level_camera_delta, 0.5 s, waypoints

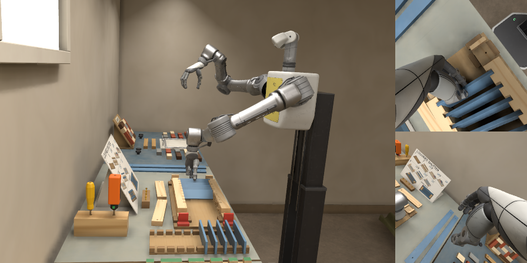R -26 109 2002, 0 100 -1, -94 0 -34, 62, tips 12 12 134, 25 90 136, 6 89 136, -11 90 131. L 19 576 1706, 8 74 -67, 13 -68 -73, 3, tips 17 -40 134, 26 -59 136, 6 -60 135, -11 -47 60. Base. Camera 1475, 1 18 98, 100 -6 0

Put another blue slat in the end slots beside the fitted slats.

R500500500500500500501t500500500i500500500r500500500 L502504496500500500497t499490497i499506498m500504498r500500500 B500500500
